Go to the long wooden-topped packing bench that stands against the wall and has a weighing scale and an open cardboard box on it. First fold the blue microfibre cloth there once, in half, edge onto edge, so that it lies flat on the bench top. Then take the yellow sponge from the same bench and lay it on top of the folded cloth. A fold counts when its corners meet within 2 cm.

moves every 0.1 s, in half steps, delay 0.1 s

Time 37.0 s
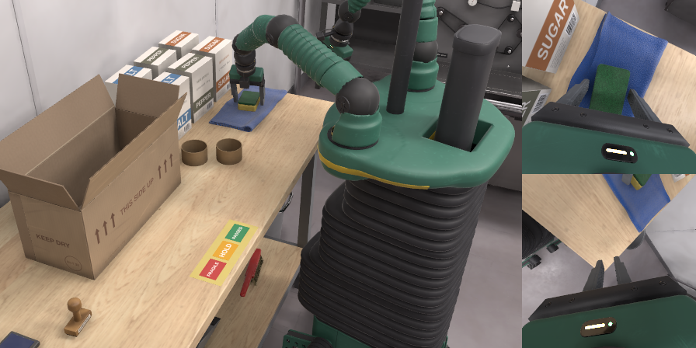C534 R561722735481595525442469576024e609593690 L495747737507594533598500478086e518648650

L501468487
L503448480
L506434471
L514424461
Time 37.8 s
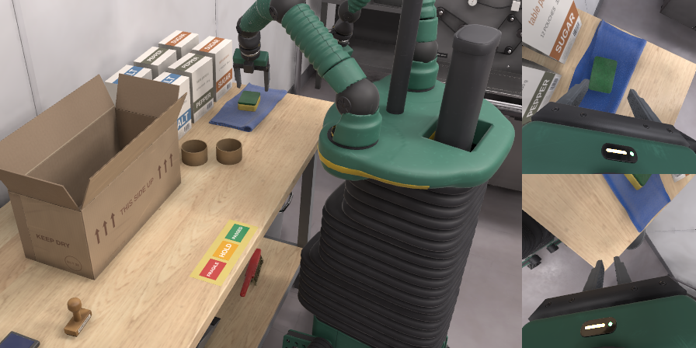C534 R561722735482595525442469576024e609593690 L500725724507594534598501478086e521621636

L527462455
L518476468
L510488483
hold
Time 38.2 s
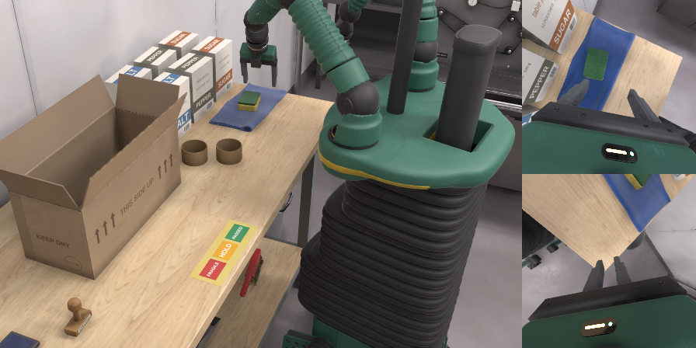C534 R561722735481595525442469576024e609593690 L504719716507594534598501478086e524614630

hold
hold
hold
hold
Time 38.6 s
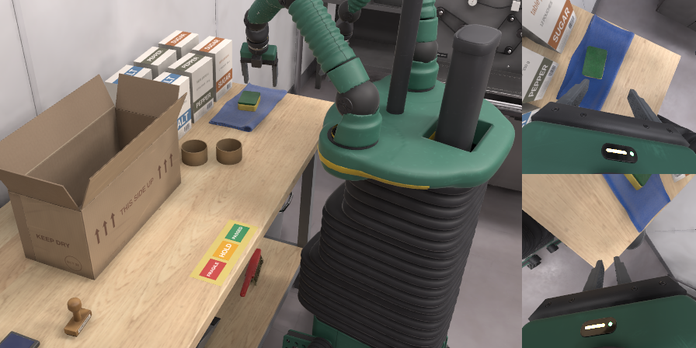C534 R561722735482595525442469576024e609593690 L504719716507594533598500478086e524614630

hold
hold
hold
hold
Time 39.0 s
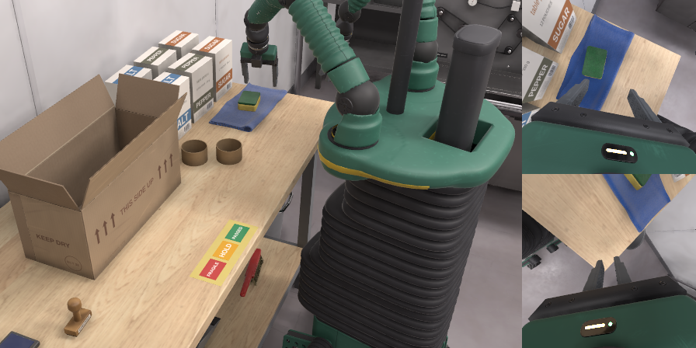C534 R561722735481595525442469576024e609593690 L504719716507594533598500478086e524614630

hold
hold
hold
hold
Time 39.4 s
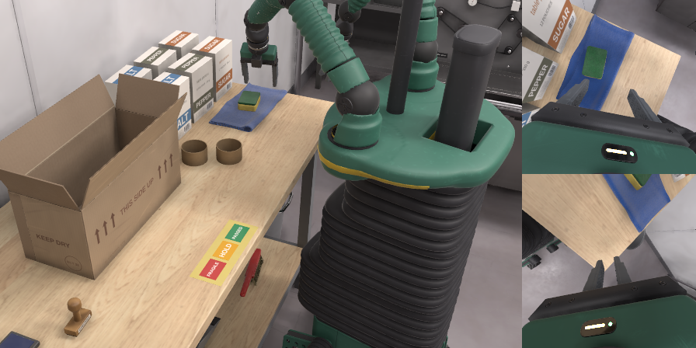C534 R561722735481595525442469576024e609593690 L504719716507594533598500478086e524614630

done
